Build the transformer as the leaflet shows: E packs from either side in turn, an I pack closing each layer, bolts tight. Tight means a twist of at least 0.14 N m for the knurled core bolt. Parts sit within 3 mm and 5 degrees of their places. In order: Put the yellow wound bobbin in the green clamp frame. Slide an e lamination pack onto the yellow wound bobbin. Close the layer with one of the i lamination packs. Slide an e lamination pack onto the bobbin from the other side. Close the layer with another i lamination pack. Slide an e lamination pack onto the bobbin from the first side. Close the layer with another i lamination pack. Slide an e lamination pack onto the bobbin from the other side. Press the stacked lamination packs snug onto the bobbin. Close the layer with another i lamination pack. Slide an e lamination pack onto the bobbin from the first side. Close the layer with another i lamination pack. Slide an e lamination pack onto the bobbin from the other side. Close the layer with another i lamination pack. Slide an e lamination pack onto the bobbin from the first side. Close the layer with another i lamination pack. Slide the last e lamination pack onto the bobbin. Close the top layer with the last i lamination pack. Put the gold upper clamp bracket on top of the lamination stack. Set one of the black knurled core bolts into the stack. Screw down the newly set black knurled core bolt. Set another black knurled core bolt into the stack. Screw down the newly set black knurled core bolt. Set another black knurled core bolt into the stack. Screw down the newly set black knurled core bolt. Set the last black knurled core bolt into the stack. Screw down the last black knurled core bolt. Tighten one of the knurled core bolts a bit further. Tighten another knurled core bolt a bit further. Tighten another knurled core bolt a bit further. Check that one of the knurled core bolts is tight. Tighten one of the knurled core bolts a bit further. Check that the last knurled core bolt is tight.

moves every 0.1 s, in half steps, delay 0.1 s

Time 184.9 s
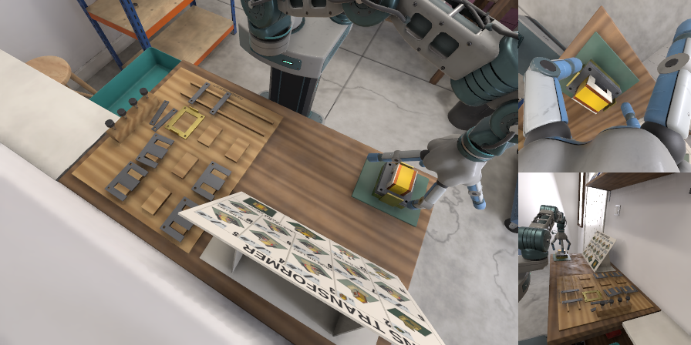C565 R598634307500600500452500412106t500437657i624500638m500562658r376500638e550555359

R498532501
R498528501
R498518501
R500510500
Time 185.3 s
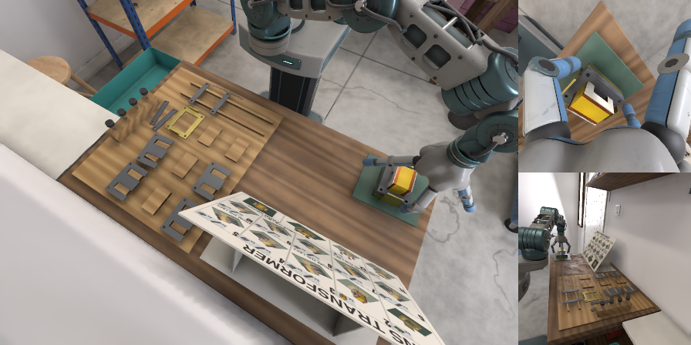C565 R598641307500600500452500412110t500436657i624500638m500564658r376500638e551558359

hold
R500502500
hold
hold
Rt500506500m500494500
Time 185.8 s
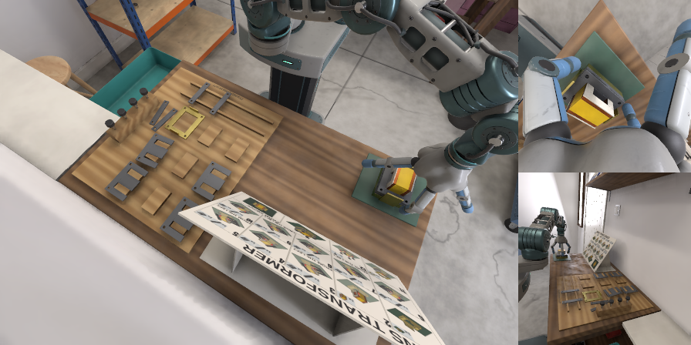C565 R598642307500600500452500412110t500436657i624500638m500564658r376500638e551558358

Rt500501500m500499500
Rt500505500i498500502m500493500r502500502
Rt500505500i500500499m500496500r501500500
Rm500495500
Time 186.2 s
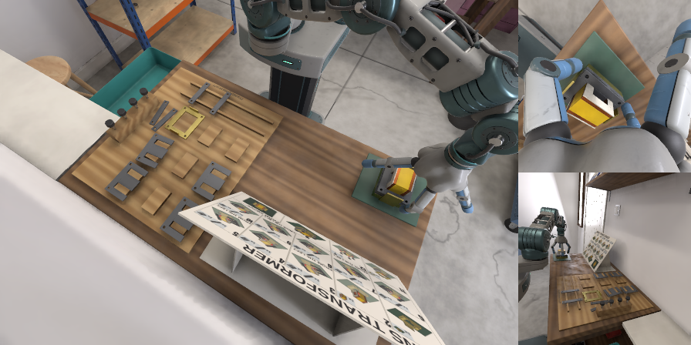C565 R598642307500600500452500412101t500440657i623500639m500560658r377500639e551558358

Rt500505500i501500499m500495500r499500499
Rt500505500m500495500
Rt500501500m500499500
Rt500503499i498500502m500494499r501500501
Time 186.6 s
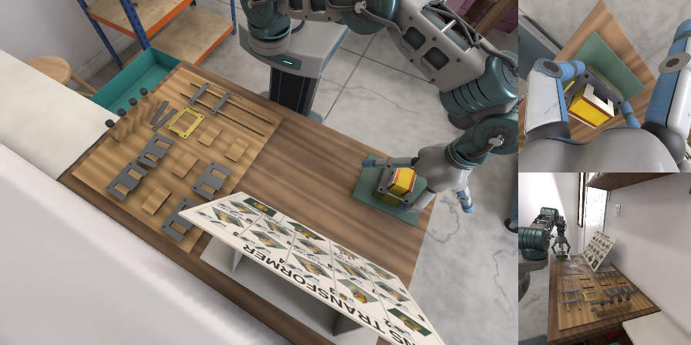C565 R598642307500600500452500412093t500444658i624500638m500557658r376500638e551558358

Rt500504499i495500505m500493499r505500504
Ri493500506r507500506
Rt500505500i494500505m500493499r507500506
Ri495500504r507500505
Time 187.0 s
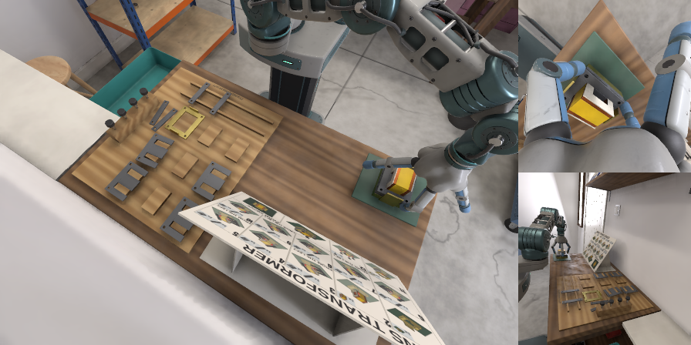C565 R598642307500600500452500412092t500445657i619500643m500556657r381500642e551558358

Ri495500504r507500505
Ri495500504
Rt500504500i497500502m500495500r503500502
Rt500501500i501500499m500498500r499500499
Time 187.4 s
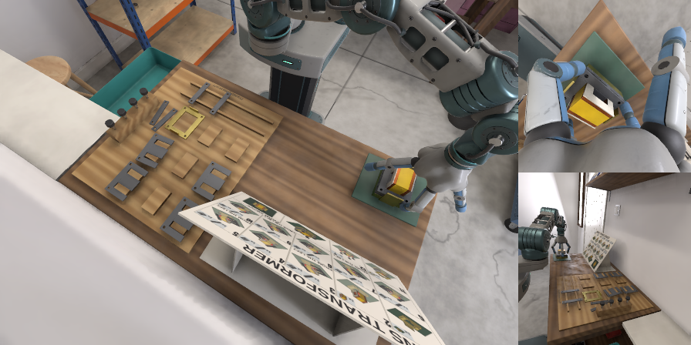C565 R598642307500600500452500412092t500445657i613500647m500556657r388500648e551558358

R501500502t500499500i503500497m500501500r497500498
Rt500497500m500503500
Rt500495500m500505500
Rt500495500i505500496m500505500r495500496
